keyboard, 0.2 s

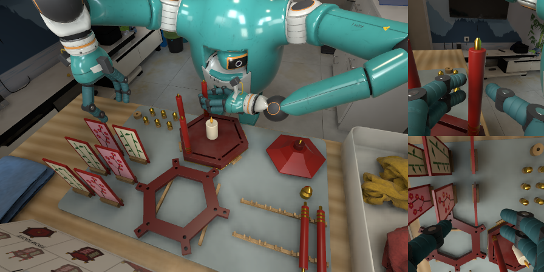R -248 320 401, 0 100 0, 33 0 95, 60, tips 0 -39 145, 12 38 147, -12 38 147. L -21 426 564, -83 16 53, 54 1 84, 23, tips 0 21 145, 12 -20 147, -12 -20 147. Base. Camera 1340, -5 74 67, 100 7 0

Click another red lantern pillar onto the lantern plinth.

L> z4 thumb 0 1 1
